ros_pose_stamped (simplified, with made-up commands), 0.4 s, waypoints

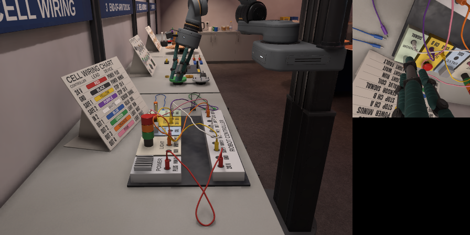R 487 11 193, 30 10 -95, -88 42 -23, 28. Base. Camera 459 1172 475, 3 -93 -37, -100 -2 -2
pose: {position: {x: 0.4865, y: 0.0110, z: 0.1929}, orientation: {x: -0.539, y: 0.827, z: -0.040, w: 0.156}}
gripper: {position: 0.0280}
base: {forward: 0.0000, left: 0.0000, turn_left: 0.000}

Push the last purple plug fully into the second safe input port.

pose: {position: {x: 0.4864, y: -0.0475, z: 0.1846}, orientation: {x: -0.367, y: 0.908, z: 0.050, w: 0.197}}
